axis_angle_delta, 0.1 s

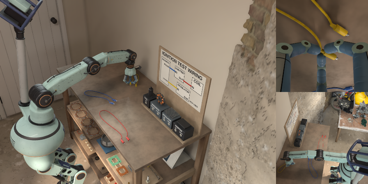R 674 92 25, 0 0 -100, -49 -87 0, 9, tips 0 -12 132, 12 6 133, -11 5 133. Base. Camera -292 -1455 1258, 45 67 -59, 83 -55 1

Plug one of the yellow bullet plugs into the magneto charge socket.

position: -0.1 -0.2 0.2; gripper: 0.0; thumb: 0.0 0.3 -0.2; index: -0.6 -0.3 -0.3; middle: 0.6 -0.2 -0.3
